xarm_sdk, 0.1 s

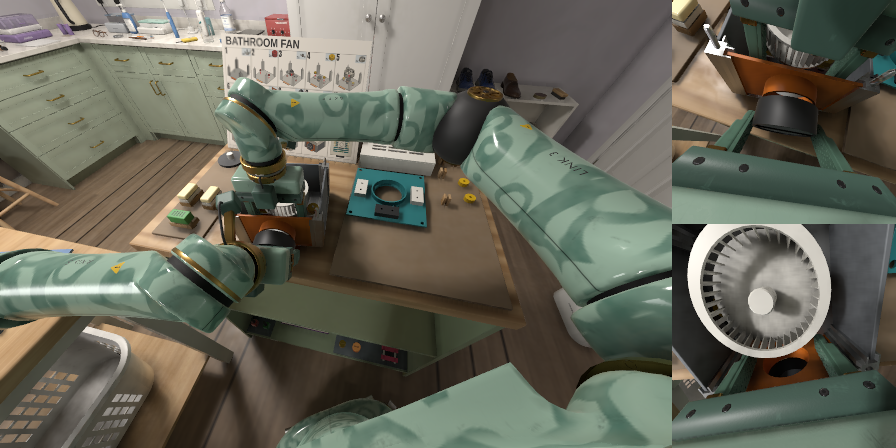R 503 0 913, -5 2 -100, -35 -94 0, 80. L 437 26 904, 60 -22 -77, -36 -93 -1, 77. Base. Head -17 50. Camera 186 -22 1263, 61 -19 -77, -29 -96 0
right.set_servo_cartesian([503.1, -0.5, 913.4, 179.8, 3.1, -20.3])
right.set_gripper_position(619)
left.set_servo_cartesian([436.8, 25.5, 904.3, -179.5, -39.5, -21.2])
left.set_gripper_position(593)
base.move(0.0, 0.0, 0.0)
head.move(-16.9, 50.1)

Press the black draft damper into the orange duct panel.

right.set_servo_cartesian([502.7, -0.2, 913.5, 179.9, 3.1, -20.3])
left.set_servo_cartesian([439.3, 24.6, 904.6, -179.6, -39.7, -21.2])
left.set_gripper_position(518)
base.move(-0.1, 0.0, 0.0)
